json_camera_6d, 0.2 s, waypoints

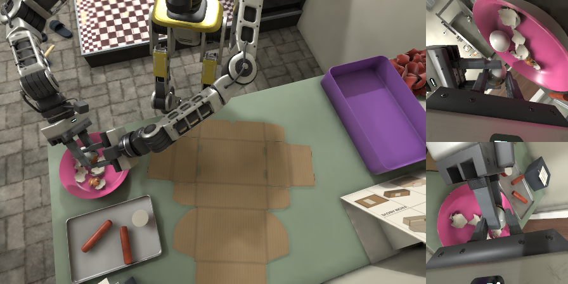R -343 42 619, 33 85 41, -8 46 -88, 36. L -340 44 620, -94 26 23, 31 93 20, 35. Base. Camera 1498, 4 -35 -94
{"right": {"position": [-0.343, 0.042, 0.619], "rotation": [0.939, -0.263, -0.223, -0.082, 0.459, -0.885], "gripper": 0.036}, "left": {"position": [-0.340, 0.044, 0.620], "rotation": [0.160, -0.253, 0.954, 0.309, 0.931, 0.195], "gripper": 0.035}, "base": [0.000, 0.000, 0.000]}

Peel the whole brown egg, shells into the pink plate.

{"right": {"position": [-0.344, 0.043, 0.620], "rotation": [0.939, -0.262, -0.223, -0.082, 0.457, -0.885], "gripper": 0.050}, "left": {"position": [-0.340, 0.043, 0.620], "rotation": [0.159, -0.255, 0.954, 0.307, 0.931, 0.197], "gripper": 0.033}, "base": [0.000, 0.000, 0.000]}
